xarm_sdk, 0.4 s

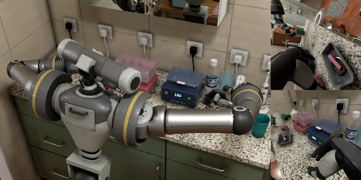R 521 -331 151, -43 57 -70, 84 54 -8, 22, tips 13 22 104, 17 56 105, 3 57 105, -10 57 102, -23 58 92. L 488 111 122, 47 -3 -88, 5 100 0, 57, tips 13 8 104, 13 -87 105, 6 -36 62, -8 -33 54, -18 -33 48. Camera -728 -602 1229, 70 35 -62, 41 -91 -4
right.set_servo_cartesian([520.8, -330.9, 151.3, -173.6, -45.1, 118.5])
right.set_gripper_position(235)
right.move_thumb(12.7, 21.8, 104.2)
right.move_index(17.3, 56.4, 105.1)
right.move_middle(3.3, 57.0, 104.8)
right.move_ring(-10.1, 57.2, 102.0)
right.move_little(-23.2, 58.4, 92.0)
left.set_servo_cartesian([487.8, 111.3, 122.0, -180.0, 28.3, 176.9])
left.set_gripper_position(599)
left.move_thumb(13.1, 7.8, 103.9)
left.move_index(12.8, -86.7, 104.6)
left.move_middle(5.5, -36.4, 61.8)
left.move_ring(-8.0, -33.5, 54.4)
left.move_little(-17.7, -32.8, 48.5)

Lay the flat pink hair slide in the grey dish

right.set_servo_cartesian([520.7, -330.8, 151.4, -173.6, -45.0, 118.5])
right.set_gripper_position(234)
right.move_thumb(12.7, 21.9, 104.2)
right.move_little(-23.3, 57.8, 91.8)
left.set_servo_cartesian([478.9, 153.5, 147.7, -179.3, 42.9, 180.6])
left.set_gripper_position(601)
left.move_thumb(13.1, 7.6, 103.9)
left.move_index(12.9, -86.1, 104.7)
left.move_middle(5.5, -36.4, 62.1)
left.move_ring(-8.1, -33.5, 54.5)
left.move_little(-17.7, -32.7, 50.1)
